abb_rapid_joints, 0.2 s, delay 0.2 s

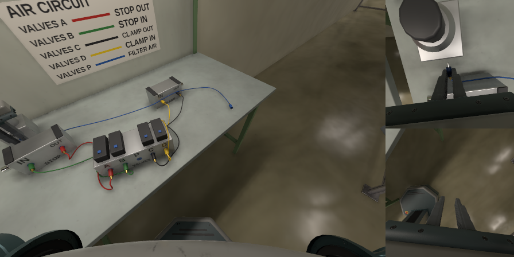R joints 159 86 -124 126 -65 115 -122, 344 -476 1058, 0 0 -100, -24 -97 0, 29. L joints 112 92 -112 99 -91 90 -127, 429 659 851, 0 0 -100, 72 -69 0, 13. Torso joints 599. Base. Camera 129 2 1319, 63 1 -77, 2 -100 0
T_ROB_R: MoveAbsJ [159.0,85.9,-123.9,126.2,-64.6,115.1,-121.6], vmax, fine, tool0;
T_ROB_R: g_MoveTo 29.3;
T_ROB_L: MoveAbsJ [112.0,91.9,-111.8,98.9,-90.5,90.3,-126.7], vmax, fine, tool0;
T_ROB_L: g_MoveTo 12.5;
Set_torso [599.3];
Set_base [0.0,0.0,0.0];

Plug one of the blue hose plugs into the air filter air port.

T_ROB_L: MoveAbsJ [111.7,93.5,-111.4,98.8,-91.6,90.5,-129.3], vmax, fine, tool0;
T_ROB_L: g_MoveTo 0.3;
